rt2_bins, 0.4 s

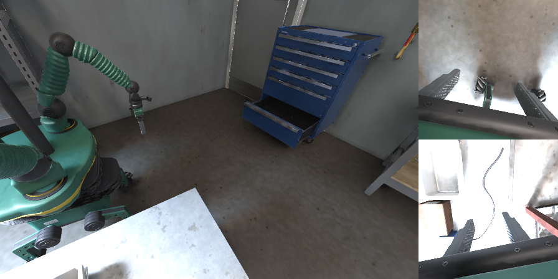R -14 -709 671, -1 0 -100, 29 -96 0, 55. L 439 199 501, 0 0 -100, 0 -100 0, 110. Base. Camera 420 -794 1166, 35 69 -64, 91 -42 4

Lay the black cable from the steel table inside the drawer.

0 122 121 86 128 128 128 153 128 128 128 128 128 128 0 128 128 128
